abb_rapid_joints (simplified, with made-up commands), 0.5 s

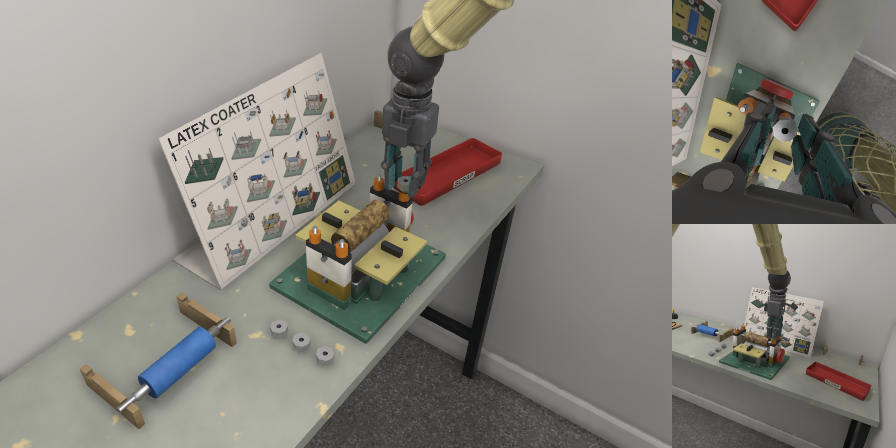R joints 153 14 -18 111 -6 -38 80, 642 -465 179, 0 -1 -100, -99 14 0, 33. Torso joints 605. Base. Camera 432 397 792, 29 -72 -63, -93 -37 0
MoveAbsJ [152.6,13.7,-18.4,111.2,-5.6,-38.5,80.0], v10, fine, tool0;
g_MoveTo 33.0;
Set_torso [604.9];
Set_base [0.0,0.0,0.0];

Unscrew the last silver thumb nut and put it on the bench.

MoveAbsJ [155.3,23.5,-11.5,111.2,-24.4,-41.3,46.8], v80, fine, tool0;
g_MoveTo 0.0;
